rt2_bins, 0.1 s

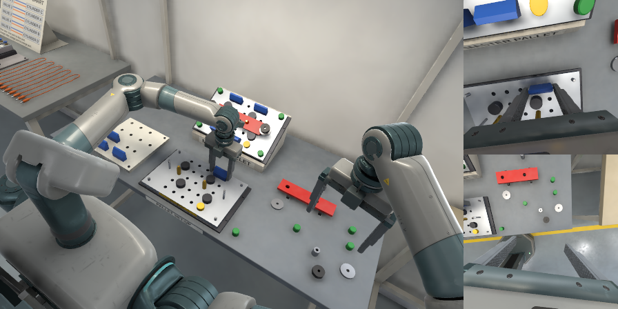R 402 -422 312, 0 0 -100, -25 -97 0, 128. L 579 -5 53, 0 0 -100, 0 -100 0, 66. Base. Camera -45 -347 867, 64 31 -71, 52 -85 9

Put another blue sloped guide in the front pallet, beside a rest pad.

0 128 128 128 128 128 128 0 128 131 136 128 128 128 124 128 128 128
